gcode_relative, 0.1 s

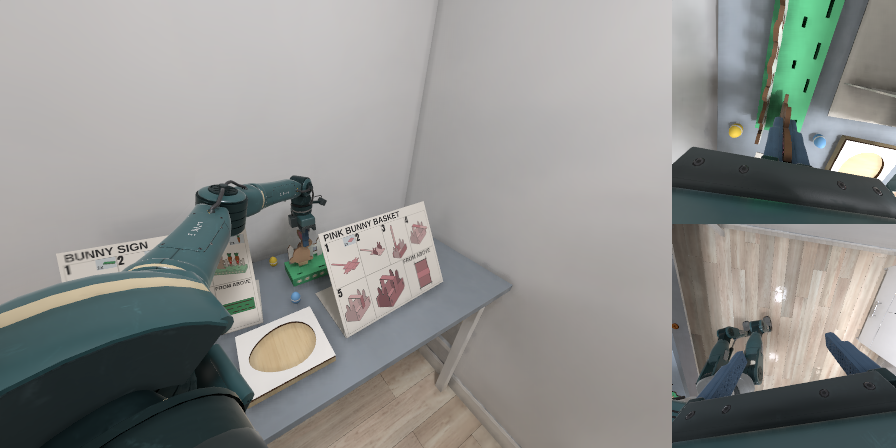R 274 -395 418, 0 0 -100, 0 -100 0, 110. L 518 577 138, 0 0 -100, -35 -94 0, 6. Base. Head 41 30. Camera 97 60 590, 65 57 -50, 66 -75 0

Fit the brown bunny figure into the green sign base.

T2 G91 G1 X-0.6 Y-0.1 Z-2.4 A0.0 B0.0 C0.0 S0.0
